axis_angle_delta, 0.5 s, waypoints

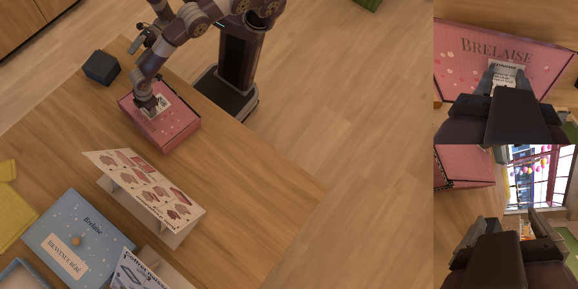R 438 -151 147, 98 5 -17, 17 1 98, 94. L 567 34 97, 3 0 -100, -12 -99 0, 48. Base. Camera 923 621 1355, -31 -20 -93, -63 78 4

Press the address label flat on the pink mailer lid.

right position: 0.0 0.0 0.0
left position: 0.0 0.1 1.1; rotation: -0.12 -0.99 0.00 2.3; gripper: 6.1
base: 0.0 0.0 0.0
